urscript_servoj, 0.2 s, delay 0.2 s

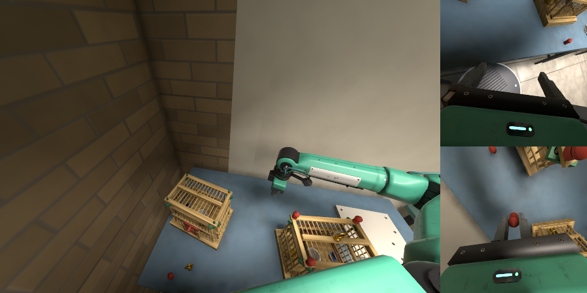R joints 58 65 -75 119 -109 84 -2, 467 -328 220, 0 -1 -100, -82 57 -1, 21. L joints -45 31 -43 132 4 -36 3, 114 14 88, 30 -66 -69, -70 -64 32, 110. Torso joints 770. Base. Head -10 40. Camera 136 -16 811, 75 -13 -65, -17 -98 0
servoj([1.0112, 1.1428, -1.3128, 2.0760, -1.9016, 1.4615, -0.0388]) # right
rq_move(206) # right
servoj([-0.7815, 0.5341, -0.7556, 2.2959, 0.0738, -0.6274, 0.0444]) # left
rq_move(0) # left
set_torso([0.770])
set_base([0.000, 0.000, 0.0000])
set_head([-0.1756, 0.6999])

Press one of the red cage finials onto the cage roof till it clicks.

servoj([1.0833, 0.8694, -1.3042, 2.0693, -1.9017, 1.6126, 0.1921]) # right
rq_move(255) # right
servoj([-0.7820, 0.5348, -0.7557, 2.2954, 0.0740, -0.6259, 0.0443]) # left
set_base([0.000, 0.000, 0.0005])
